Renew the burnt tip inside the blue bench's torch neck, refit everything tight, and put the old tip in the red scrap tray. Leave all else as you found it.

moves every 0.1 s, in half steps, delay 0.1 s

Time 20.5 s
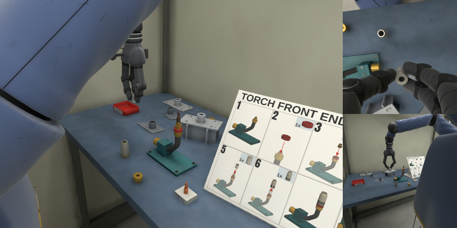C524 R469577460501600499451501587009t500483676i515514678m485514678e516456363

R491602504i500497499e524562540
R496602498e527564535
R497596496e524560531
R497590496e520556531
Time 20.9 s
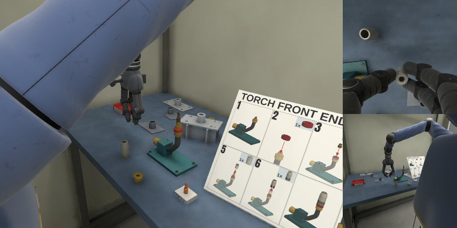C524 R468599461500600499451501587009t500483676i515514678m485514678e519468373

R496576498e516548526
R498558499
R498536499
R498520499t500503499i500498500m500497499
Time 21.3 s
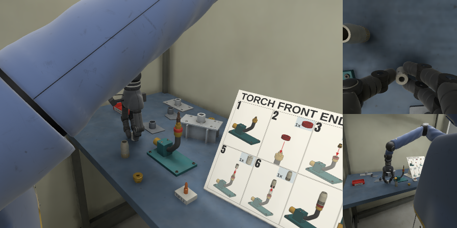C524 R468615461500600499451501587009t500483676i515514678m485514678e522478379

R500508500t500501500i500499500m500499500
R500502500t500499500i500501500m500501500
Rt500498500i500502500m500502500
Rt500496500i500504500m500504500
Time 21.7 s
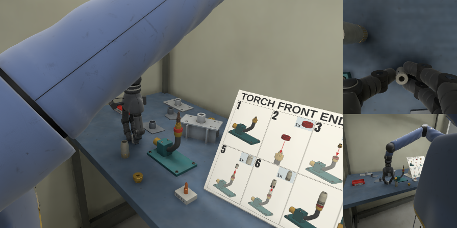C524 R468617461500600500451500587011t500482677i515515678m485515679e523480380

R498498499t500495500i500505500m500505500
Rt500491500i500510500m500511500
Rm500509500
hold
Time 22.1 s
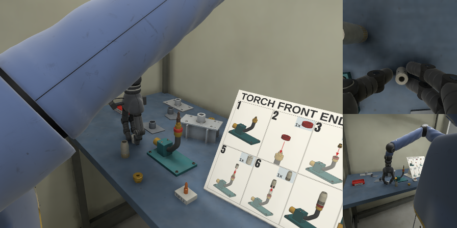C524 R468617461500600500451500587025t500475677i515522678m485523679e523480380

Ri500503500
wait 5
R498500499
hold
hold
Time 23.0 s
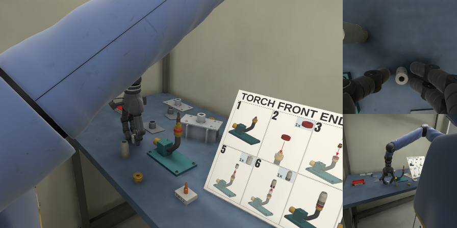C524 R468617461500600500451500587032t500472677i515526678m485527679e523481380

hold
R498478499
R496454498
R496432498e490460477
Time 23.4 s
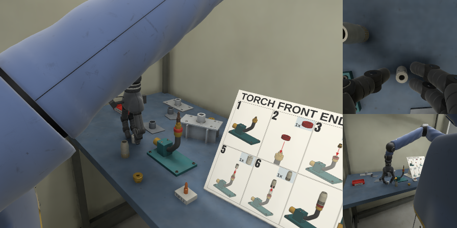C524 R468614461500600500451500587032t500472677i515526678m485527679e523480380

R495418497e487452473
R495406497500504500500e486450470
R496402498500510500500t500504500i500496500m500495499e487452468
R500402496498516499500t500503499i500498499m500497499e487454464
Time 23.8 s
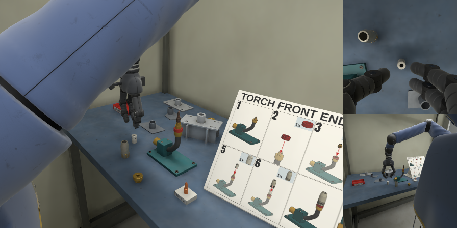C524 R467596460500600501453500588032t500472677i515526678m485527679e521469373

R506404489497518501500t500505498i500496499m500495498e491456461
R521410477497518501500t500501500i500499500m500499500e502458449
R535420464500520500500t500503500i500498500m500498500e514464439
R550440452500522500500t500503500i500498500m500498500e527476431
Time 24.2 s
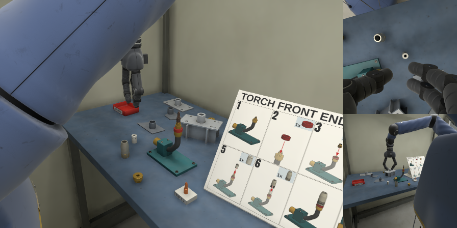C524 R471576457500600500465500594025t500476676i515523677m485523677e519459364

R559460443500522500500t500499500i500500501m500500501e536486428
R568478439498522499500t500502500i500498500m500498500
R568492436498522499500t500500501i500501500m500500501
R570498435498522499500t500504499i500498499m500497499e545508429
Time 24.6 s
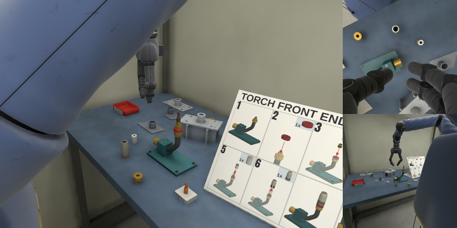C524 R485569445500600501481499598022t500478676i515522678m485522678e527455348

R569500437498522499500t500499500i500500501m500501500e540506428
R562500442498520499500i500500501m500501500e535506435
R554500449498518499500m500501500e528508442
R540498462498514499500t500499501
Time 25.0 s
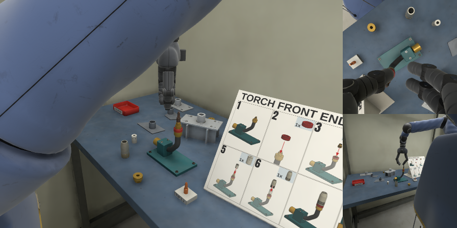C524 R500569431500600501496499600021t500478676i515522678m485522678e536457332

R529498475498512499500
R514498487498508499500
hold
R497498501
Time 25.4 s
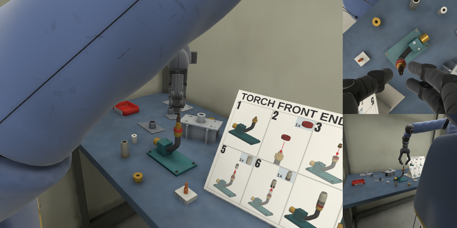C524 R505569426500600500504500600022t500477677i515522678m485521678e540458325

hold
R497500501500504500500
R498510504500528500500
R496522507501554498500e518526514
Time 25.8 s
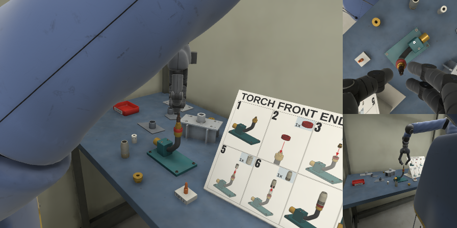C524 R506569426500600500507500600022t500477677i515522678m485521678e540458325

R496534507501570498500e523534517
R497536505500568500500e524536515
R498532504500546500500
R496522503t500505500i500495500m500497501
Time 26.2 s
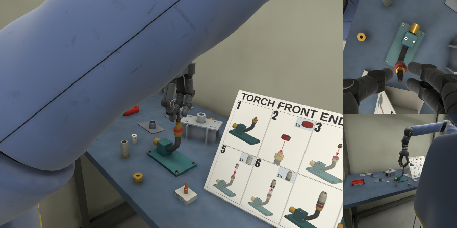C524 R506577428500600500552500585022t500477677i515522678m485521678e544464328

R496510500500504500500i500494500m500496501
Rt500505500i500494500m500495500
Rt500505500i500494500m500494500
Rt500505500i500494500m500494500
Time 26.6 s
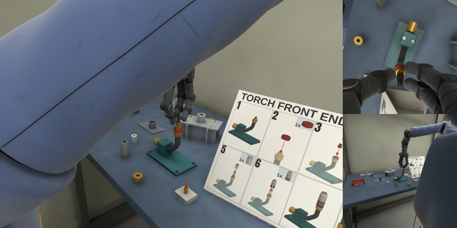C524 R506579428500600500556500583012t500482677i515516679m485518678e545467329

Rt500505500i500494500m500494500
Rt500505500i500494500m500494500
Rt500506497i500495497m500494497
Rt500519490i500486493m500484493
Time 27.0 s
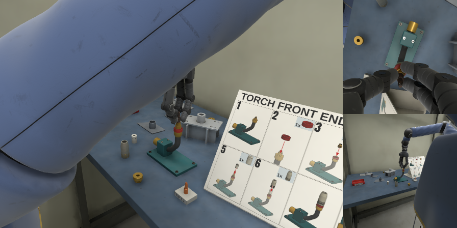C524 R506579428500600500556500583003t500486677i515509679m485513679e545467329

Rt500530482i500479488m500475487
Rt500532480i500479489m500472486
Rt500532481m500471485
hold
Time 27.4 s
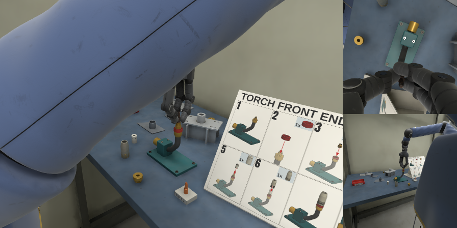C524 R505579427500600500556500583000t500489675i515498673m485512678e545467329

R498496504
hold
R498496504501496498500
R496496503500482500500
R496496503500466500500
R497496501500452500500e493490496
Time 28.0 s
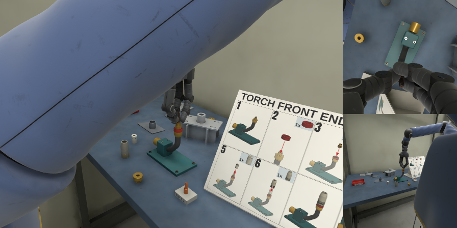C524 R505579427500600500548500588000t500490675i515498673m485512678e545466329

R496496500500444500500
R496496500500440500500
R497496501500438500500e491486495
R496496500499436502500
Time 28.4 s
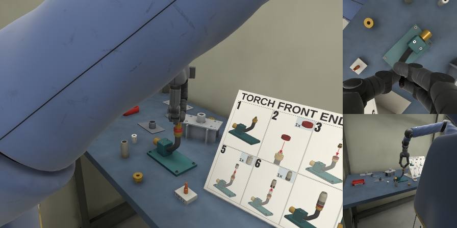C524 R506579426501600500503500600000t500490675i515498673m485512678e543463328

R496496500499442502500
R495496502500464500500
R495496502500486500500
R494496503
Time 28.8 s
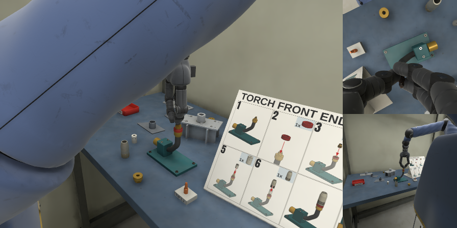C524 R506579426501600500476500597000t500490675i515498673m485512678e542462327

hold
R494496503500496500500t500528483i500488493m500473486
R495496502500484500500t500524487i500491495m500477489e496494498
R495496502499466502500t500518491i500495498m500481492
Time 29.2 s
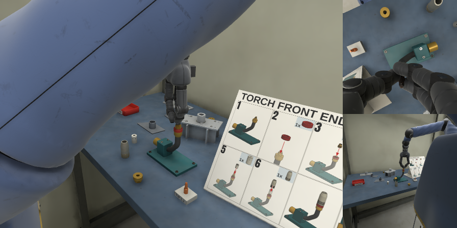C524 R506579426501600500474500596000t500490675i515498673m485512678e542462327

R496496500499438502500t500514493i500498499m500484493e490486497
R498496499500414500500t500513494i500499500m500486494
R498498499500402500500t500511495i500501500m500487495e485480494
R499498497499400502500t500510496m500488495
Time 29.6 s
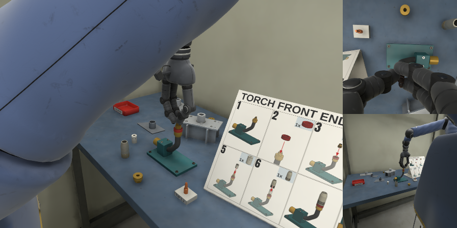C524 R506579426501600500431500573000t500489676i515499674m485512678e540458326

R499498497499400502500i500502501m500489496e482480495
R501498498500402500500t500509497m500490496
R500498500500402500500e480478499
R500498500500400500500
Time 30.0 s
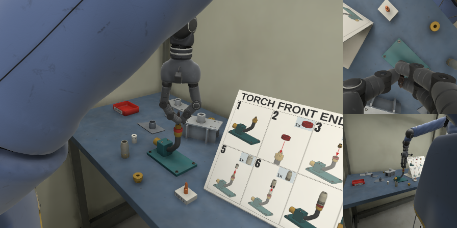C524 R507579426500600500400500508000t500488676i515501674m485512678e536453325

R500498500500400500500i500501501e478480502
R500498500500402500500t500509496
R499498502498400499500e477478506
R501498503498400499500i500501500
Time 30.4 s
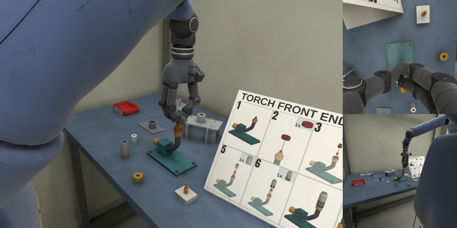C524 R509579426500600500426501432000t500488676i515502675m485512678e529447326

R498498504499402502500e473478508
R498498504499402502500
R498498504500400500500
R498498504500398500500e470478509
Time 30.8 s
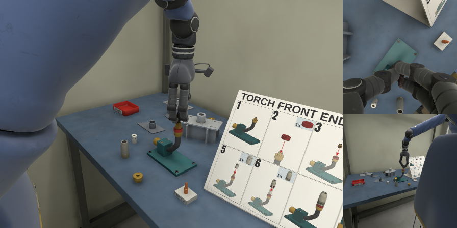C524 R509579427500600500481500402000t500488676i515502675m485512678e525443327

R496498503500396500500
R495498504500396500500e467478512
R495498504500396500500
R494498503500398500500e464478513
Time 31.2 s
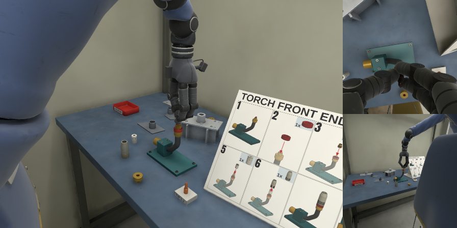C524 R508579428500600500553500415000t500488676i515502675m485512678e518438329

R495498502499396502500
R495498502499396502500e464478513
R493498501500398500500
R493498501502398501500
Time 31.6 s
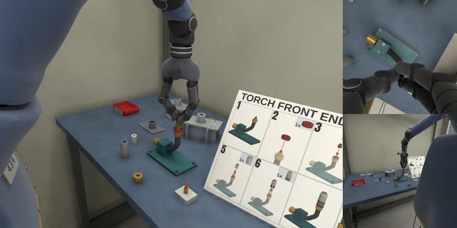C524 R507579429500600500597500476000t500488676i515502675m485512678e509433331

R494498499500398500500e461482509
R494498499500404500500t500506498m500493497
R494498499500426500500t500502499m500498499e469486511
R496498500500454500500t500499500i500501500m500501500
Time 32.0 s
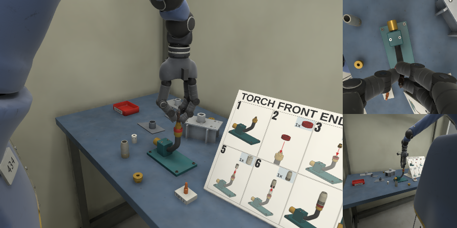C524 R506579428501600500589500545000t500488676i515502675m485513678e501429333

R497498501500478500500t500498500i500503500m500502500
Rt500497500i500504500m500503500
Rt500496500i500506501m500504500
Rt500494500i500510502m500505500
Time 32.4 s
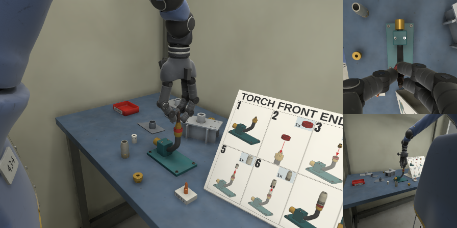C524 R506579428500600500582500558003t500485677i515505675m485515678e498427334

Rt500496500i500510503m500503500
Ri500508502m500501500
R495498502i500505502
Ri500503501
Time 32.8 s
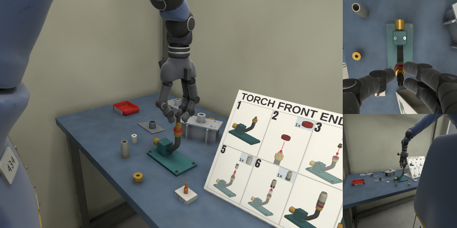C524 R506579428500600500582500558014t500480677i515515677m485519678e498427334

hold
hold
R499498502500542500500i500501500
R503498504500584500500e538520493
R505498503500600500500
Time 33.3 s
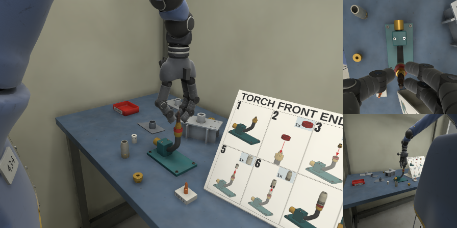C524 R506579429500600500588500548015t500480677i515517678m485518678e500428333

R504498502500600500500
R502498501501602498500e541522495
R502498501499602497500
R503498499498600499500
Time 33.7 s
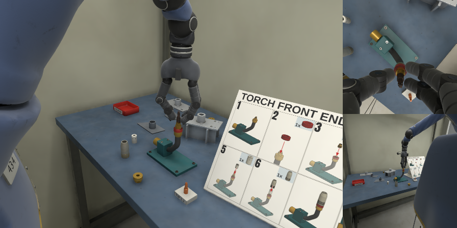C524 R507579429500600500597500474016t500480677i515518678m485518678e509433331

R501500498500600500500e540528492
R502498496501602498500
R500498496499602497500
R500498496498600499500e535526494
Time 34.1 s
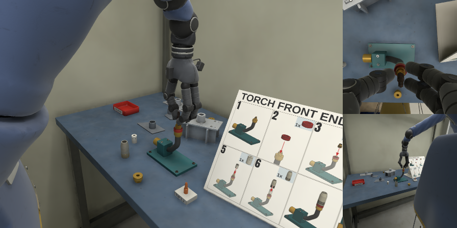C524 R508579428500600500552500415016t500480677i515518678m485518678e517438329

R497500496500600500500
R497498496501598498500e531524492
R497498494498596499500
R496496495498596499500e529524497
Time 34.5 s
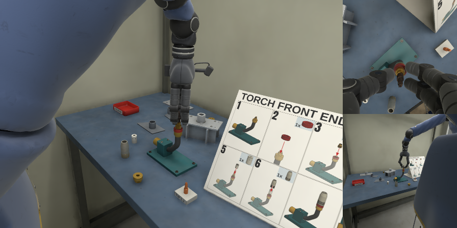C524 R509579427500600500480501402016t500480677i515518678m485518678e524443327

R495498497500596500500
R493498496501596498500e527524496
R493500496498596499500e522522500
R492498498498596499500e523524503
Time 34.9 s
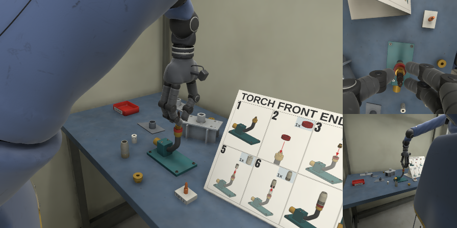C524 R508579426500600500415500447016t500480677i515518678m485518678e531449325

R491498500500596500500e524526501
R491498500500596500500e524524501
R491498500501598498500e523526503
R490498502501598498500e522526505
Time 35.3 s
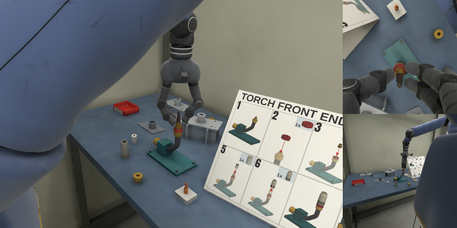C524 R507579425500600500400500507016t500480677i515518678m485518678e535453325

R492500503500598500500e521528507
R493498505500598500500
R493498505500596500500e519526508
R493498505500598500500e516524508
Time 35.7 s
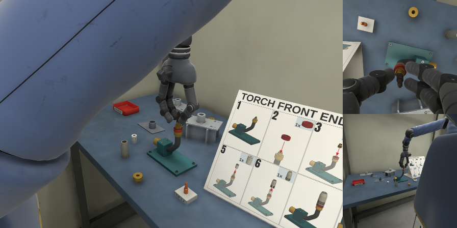C524 R506579426500600500431500572016t500480677i515518678m485518678e539458326

R492498507500596500500e516524508
R496500507500596500500e518526509
R498498508500596500500e518526509
R497498505500586500500t500505500i500495500m500494500e516524508
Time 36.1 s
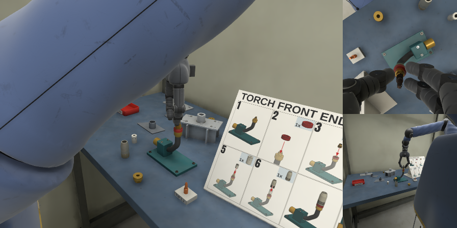C524 R505579427500600500497500600016t500480677i515518678m485518678e543462328

R496498503500564500500
R496498503501540498500t500505500i500495500m500494500
Rt500505500i500494500
R497498501498504499500t500505500i500494500m500499499
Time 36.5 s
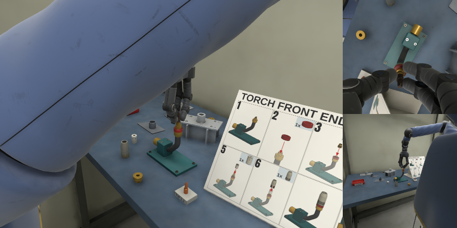C524 R505579428500600500545500589007t500485677i515514678m485514679e545466329

Rt500500499i500494500
Rt500503499i500499499m500495498
Rt500506497i500498498m500491497
R497498501500498500500t500509496i500497497m500490497
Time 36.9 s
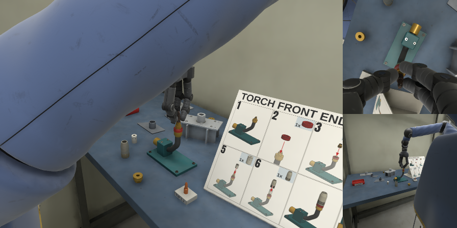C524 R505579428500600500547500588003t500486677i515508678m485514679e545466329

R497498501500486500500
R496498498500472500500i500497499m500491497
R496498498500444500500t500509497m500491497e492488494
R497498496500418500500
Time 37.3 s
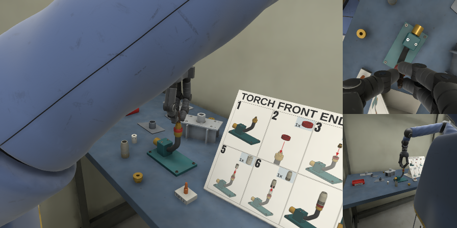C524 R505579428500600500537500593000t500488676i515505676m485513679e545466329

R498496495500404500500e487480491
R500498496499402502500t500509496m500490496
R500498496499402502500e486478493
R501498498500400500500
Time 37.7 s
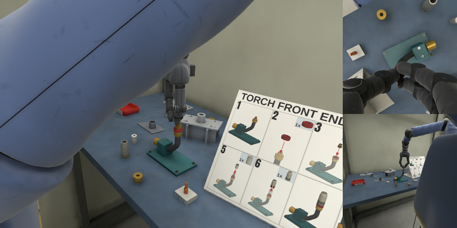C524 R505579426500600500473500596000t500488676i515504676m485513679e542461327

R501498498500400500500e483478493
R503498499500400500500
R503498499500402500500e482480495
R502498501500402500500
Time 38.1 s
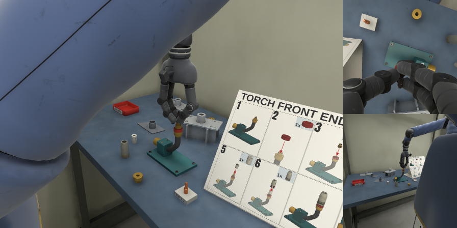C524 R506579425500600500414500552000t500488676i515504676m485513678e538456326

R502498501500402500500e480478499
R503498504500402500500
R502498505500402500500e478478502
R502498505500400500500
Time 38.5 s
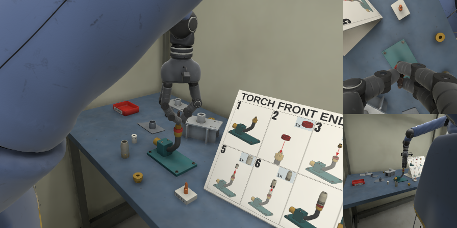C524 R508579425500600500402500482000t500488676i515504676m485513678e534451325

R499498506500402500500e477478506
R499498506500400500500
R496498507500400500500e473478508
R496498507500402500500e473478508
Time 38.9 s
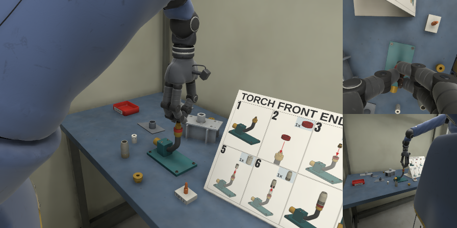C524 R509579426500600500440500420000t500488676i515504676m485513678e528446326

R496498507500402500500e473480508
R494498506500400500500e472480510
R493498505500402500500e470480509
R493498505499400502500e470480509
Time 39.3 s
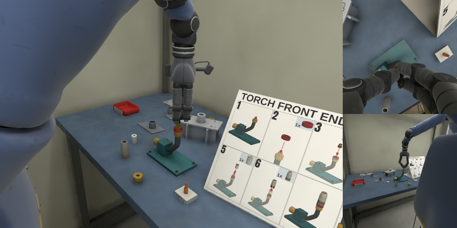C524 R509579428501600500519500402000t500488676i515504676m485513678e519440329

R491498504499400502500e469480511
R491498504502400501500e468478510
R489498503502398501500
R488498501500396500500
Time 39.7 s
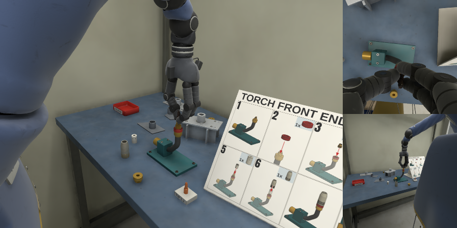C524 R508579429500600500574500433000t500488676i515504676m485513678e514436330

R490498502500398500500e464480513
R489498499499396502500e460480511
R490498497499398502500e461482509
R492498498500406500500t500505498m500493498e467484507
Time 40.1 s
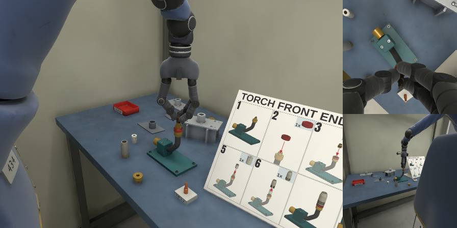C524 R507579429500600500600500504000t500489676i515504676m485513679e505431332

R495498497500430500500t500501500m500498500e476488508
R495498497500456500500t500499500i500501500m500501500
Rt500497500i500503500m500502500
R497498501500494500500t500496499i500504500m500503499
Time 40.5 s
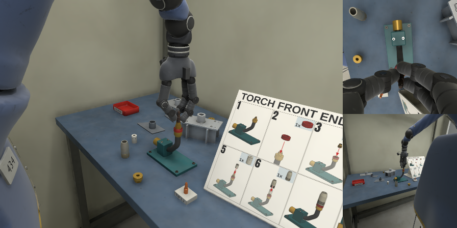C524 R506578429501600500584499555000t500488676i515504676m485515679e498428333

Rt500494500i500508501m500505500
Rt500495500i500509501m500504499
Ri500509502m500501500
R497498501500514500500
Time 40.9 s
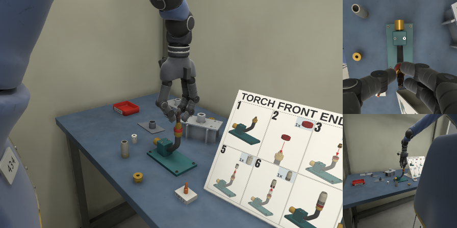C524 R506578429501600500582500557011t500482676i515511676m485519679e498428333

R501498503500552500500i500504501m500499500
R503498504500586500500e540520494
R504500502500598500500
R504498502501600498500
